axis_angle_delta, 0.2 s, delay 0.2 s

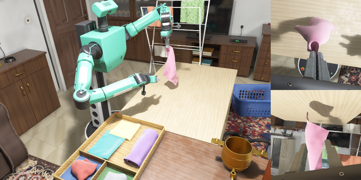R 521 -79 955, 15 91 -39, -96 5 -27, 35. L 520 149 1125, 8 0 -100, 1 -100 0, 2. Base. Camera 1078 -1316 1668, -44 74 -51, 88 48 -7

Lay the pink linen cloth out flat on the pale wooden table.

right position: 0.0 0.0 0.0
left position: 0.0 0.0 0.0; rotation: 0.24 -0.30 -0.93 0.1; gripper: 0.0
base: 0.0 0.0 0.0
